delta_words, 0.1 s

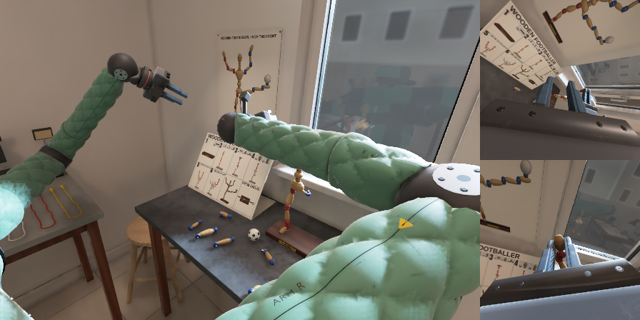R 108 197 815, 60 7 80, 73 -46 -51, 19. L -212 143 899, 77 50 40, 62 -72 -30, 27. Camera 630, 1 39 92, 100 -2 0

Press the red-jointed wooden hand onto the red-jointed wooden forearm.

R down 1 close 19 L right 0
